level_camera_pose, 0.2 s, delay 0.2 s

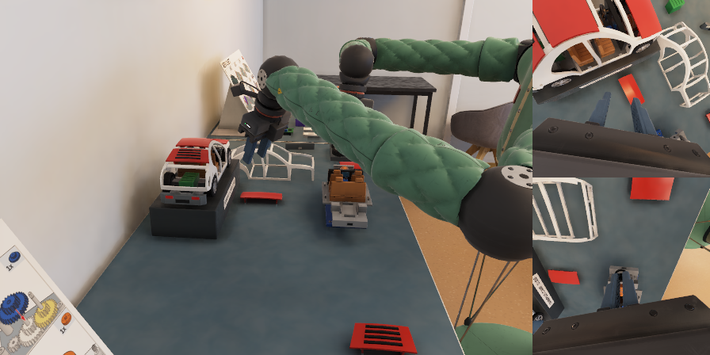R 207 362 1130, -11 98 -17, 98 14 16, 7. L -24 343 983, -25 90 35, 69 -9 72, 36. Camera 1336, 0 38 93, 100 -1 0
R552591533489598483598514516007 L494586496475590535569491572036

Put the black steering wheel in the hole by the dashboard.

R549587527483592465590529532005 L503580496491588546586483548036
